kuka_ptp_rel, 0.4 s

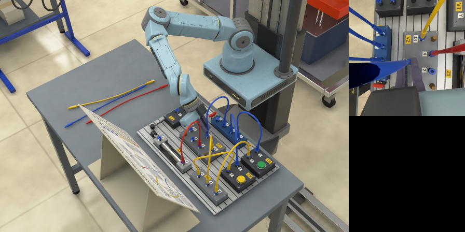R joints 26 65 81 107 -55 47 -52, 492 296 97, -14 63 -76, 98 21 0, 8. Torso joints 456. Base. Camera 1201 1160 1398, -37 -56 -74, -80 60 -5

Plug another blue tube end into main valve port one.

PTP_REL {A1 0.05, A2 0.25, A3 -0.43, A4 0.38, A5 -0.19, A6 -0.62, A7 0.16}
GRIP(0.0)
